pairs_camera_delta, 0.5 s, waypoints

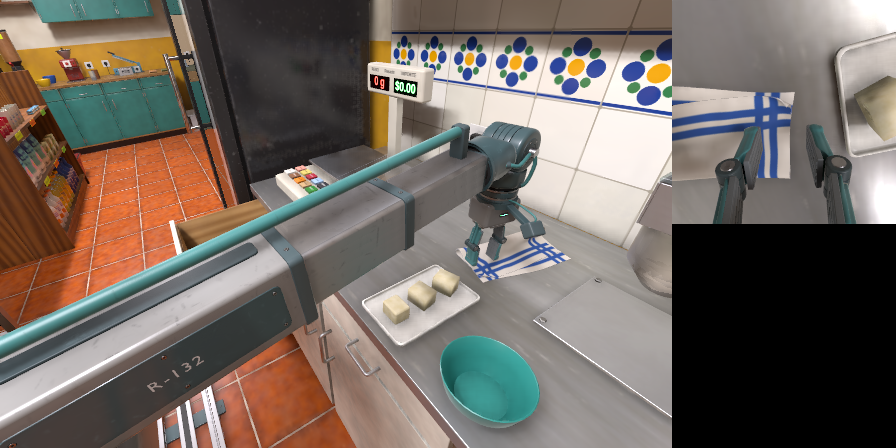R 299 62 643, 7 83 55, -95 22 -21, 38. Base. Camera 1335, -7 -83 -55

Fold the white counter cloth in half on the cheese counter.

position x=+7 y=+29 z=+19 rotation rx=+0.2 ry=+1.7 rz=+1.1 | base forward=+0 left=+1 turn_left=+0.0
